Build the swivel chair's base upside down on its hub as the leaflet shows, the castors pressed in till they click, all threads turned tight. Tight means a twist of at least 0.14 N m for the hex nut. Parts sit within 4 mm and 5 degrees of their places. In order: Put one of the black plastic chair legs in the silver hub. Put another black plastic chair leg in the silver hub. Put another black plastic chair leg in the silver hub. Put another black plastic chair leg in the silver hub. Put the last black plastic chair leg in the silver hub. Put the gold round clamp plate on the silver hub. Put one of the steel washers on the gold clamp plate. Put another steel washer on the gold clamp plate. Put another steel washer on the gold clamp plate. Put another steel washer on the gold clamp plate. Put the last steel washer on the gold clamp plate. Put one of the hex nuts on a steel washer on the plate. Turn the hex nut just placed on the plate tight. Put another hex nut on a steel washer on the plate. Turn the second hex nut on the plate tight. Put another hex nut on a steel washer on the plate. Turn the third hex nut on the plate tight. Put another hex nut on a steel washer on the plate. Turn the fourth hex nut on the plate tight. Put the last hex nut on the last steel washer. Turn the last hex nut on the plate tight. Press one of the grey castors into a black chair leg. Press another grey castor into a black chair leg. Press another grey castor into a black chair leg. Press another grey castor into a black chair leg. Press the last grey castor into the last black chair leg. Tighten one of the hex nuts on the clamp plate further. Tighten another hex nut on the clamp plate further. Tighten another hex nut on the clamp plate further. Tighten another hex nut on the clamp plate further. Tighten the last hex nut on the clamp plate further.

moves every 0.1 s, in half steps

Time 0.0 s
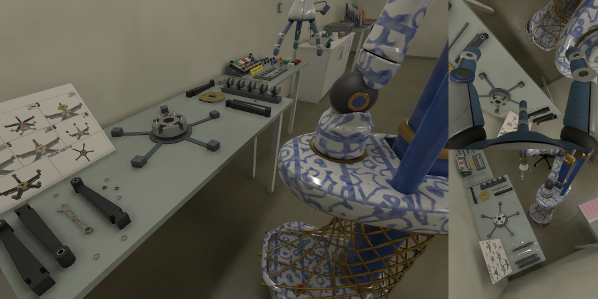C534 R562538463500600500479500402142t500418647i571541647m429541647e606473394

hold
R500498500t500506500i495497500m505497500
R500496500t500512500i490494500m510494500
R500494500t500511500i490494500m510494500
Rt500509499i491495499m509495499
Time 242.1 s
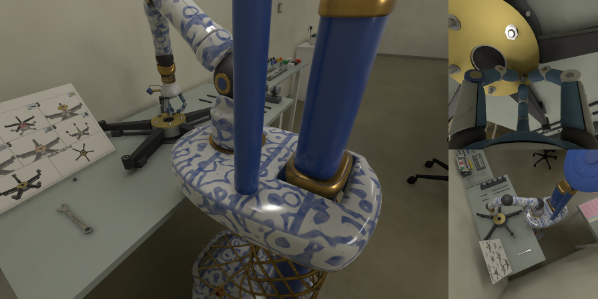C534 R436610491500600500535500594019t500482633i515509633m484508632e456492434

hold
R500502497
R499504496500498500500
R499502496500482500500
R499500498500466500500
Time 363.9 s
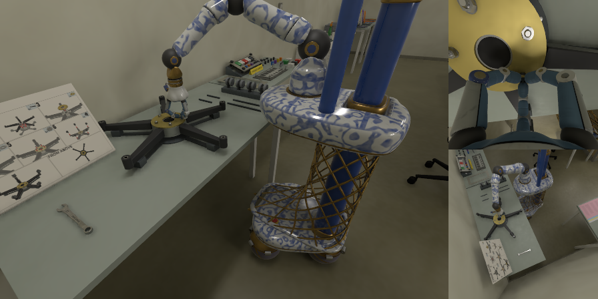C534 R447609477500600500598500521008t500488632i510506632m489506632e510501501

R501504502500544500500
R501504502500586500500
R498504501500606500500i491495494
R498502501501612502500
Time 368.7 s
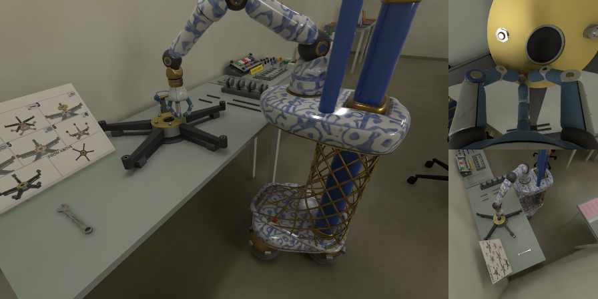C534 R447609477500600500480500598019t500482633i515509632m485509633e509495461

R500500500500390500500e500494527
R500498500500390500500
R502500499500390500500
R500500500499390498500
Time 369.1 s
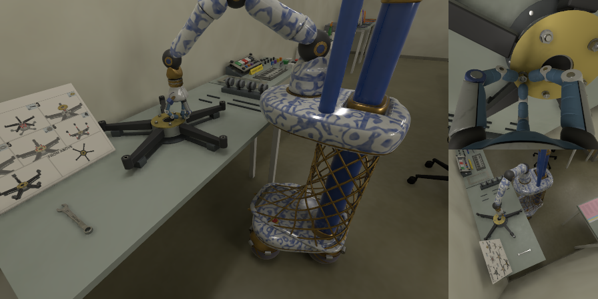C534 R447609477500600500416500554020t500482633i516509632m485509633e509494467

R500500500499390498500
R500498500502390499500
R500500500500390500500
R501500502500388500500
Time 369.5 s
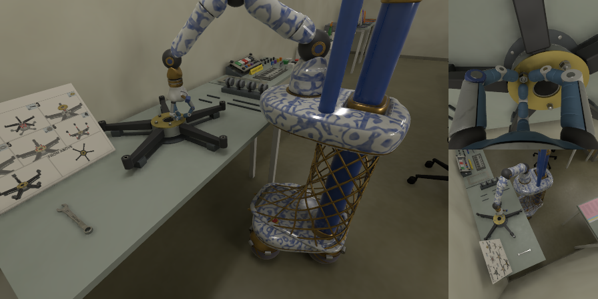C534 R447609477500600500401500486020t500482633i516509632m485509633e509493475

R501500502499390498500
R502500499502390499500
R500500500502390499500
R500500500500390500500
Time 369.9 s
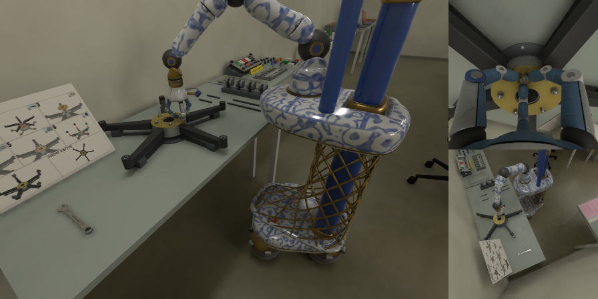C534 R447609477500600500450500414020t500482633i516509632m485509633e509494482

R500500500499390498500
R502500499499390498500
R500500500500390500500
R500500500500390500500
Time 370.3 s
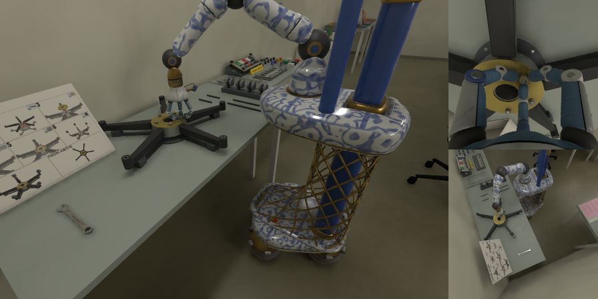C534 R447609477500600500517500402020t500482633i516509632m485509633e510496490

R500500500500388500500e500510524
R502500499500388500500
R502500499500390500500
R500500500500390500500
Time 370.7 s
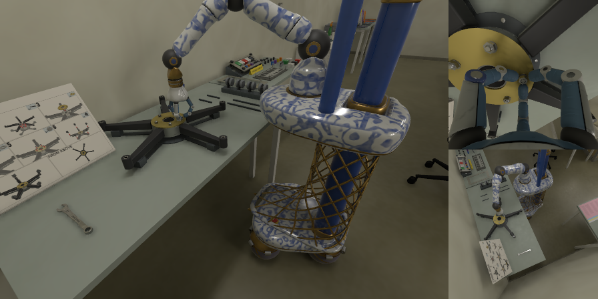C534 R447609477500600500583500445020t500482633i516509632m485509633e510498496

R500500500502390499500
R500502500500398500500
R500500500500434500500
hold
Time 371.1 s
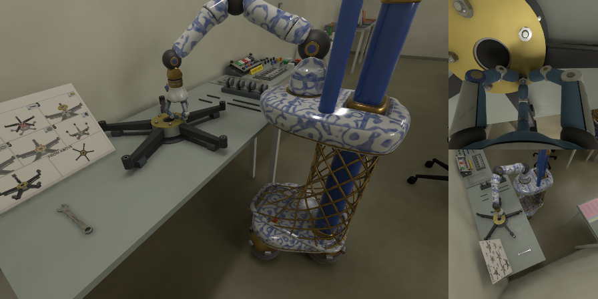C534 R447609477500600500598500519020t500482633i516509632m485509633e510501501

R502500499500496500500
hold
Rt500503500i498499500m502499500
R500498500t500505500i496498500m504498500
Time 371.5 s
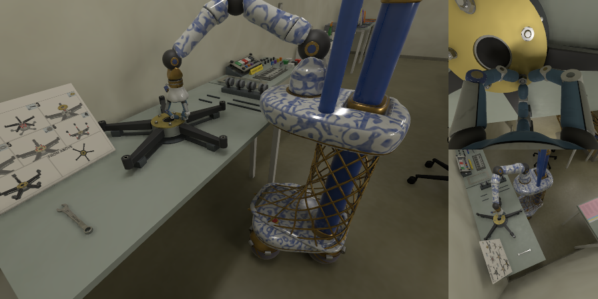C534 R447609477500600500598500521017t500484633i515509632m485508633e510501501

R500498497500508500500t500505500m504498500
R502498499500546500500t500502500i496497500m504498500
R500500500500586500500t500499499i496497500m500500499
R500500500500606500500t500505496i494496496m506496495
